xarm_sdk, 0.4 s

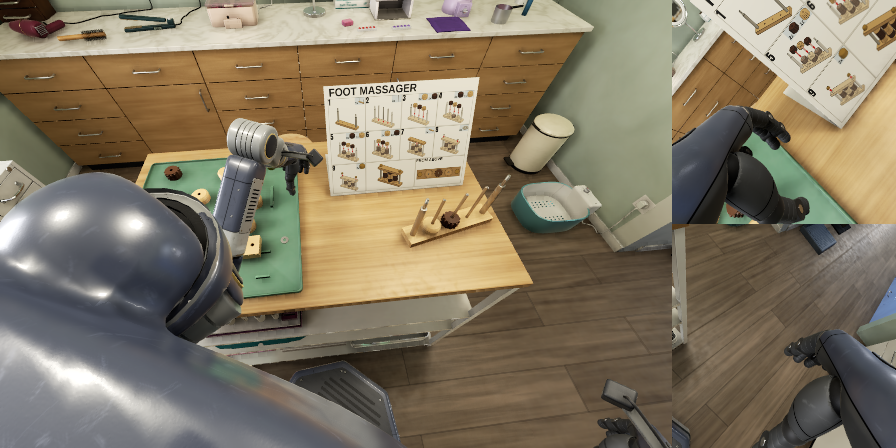R 276 -329 939, -17 12 -98, 80 -56 -21, 96, tips 15 -12 123, 21 106 124, 4 106 125, -13 107 122, -28 104 102. L 445 393 985, 0 0 -100, -95 -31 -1, 64, tips 15 -8 124, 24 -86 125, 7 -86 125, -10 -40 65, -21 -39 59. Base. Head 33 56. Camera 92 40 1497, 47 31 -83, 55 -83 0
right.set_servo_cartesian([276.1, -328.6, 938.8, -168.0, 0.0, 54.7])
right.set_gripper_position(850)
right.move_thumb(14.9, -12.0, 123.1)
right.move_index(21.1, 105.6, 124.2)
right.move_middle(4.0, 106.3, 125.3)
right.move_ring(-12.5, 106.7, 121.6)
right.move_little(-28.1, 104.4, 102.2)
left.set_servo_cartesian([445.4, 393.3, 985.2, -179.7, 0.0, -71.8])
left.set_gripper_position(563)
left.move_thumb(14.6, -7.7, 124.3)
left.move_index(24.1, -86.2, 125.4)
left.move_middle(6.5, -86.4, 125.3)
left.move_ring(-10.0, -39.8, 65.5)
left.move_little(-21.4, -39.0, 59.3)
base.move(0.0, 0.0, 0.0)
head.move(33.5, 55.6)

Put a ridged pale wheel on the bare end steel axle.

right.set_servo_cartesian([276.2, -328.5, 938.8, -167.9, 0.0, 54.7])
left.set_servo_cartesian([400.9, 477.0, 953.9, -179.8, 0.0, -71.3])
left.set_gripper_position(575)
left.move_thumb(14.6, -7.0, 124.3)
left.move_index(24.1, -86.1, 125.4)
left.move_middle(6.5, -87.1, 125.3)
left.move_ring(-10.0, -39.9, 65.6)
left.move_little(-21.1, -39.1, 58.9)
base.move(0.1, -0.1, 0.0)
head.move(33.4, 55.5)
